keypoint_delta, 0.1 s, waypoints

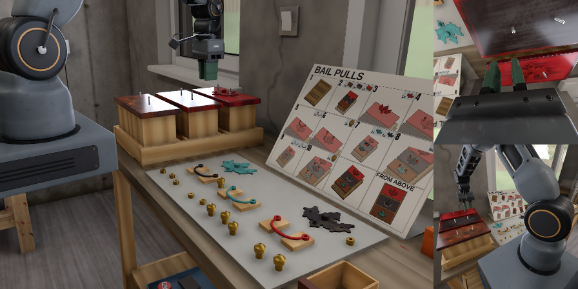R -26 154 1099, 1 100 0, -50 0 87, 22. Base. Camera 376, 0 32 95, 100 0 0

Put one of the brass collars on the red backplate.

R459501413498499499499499499
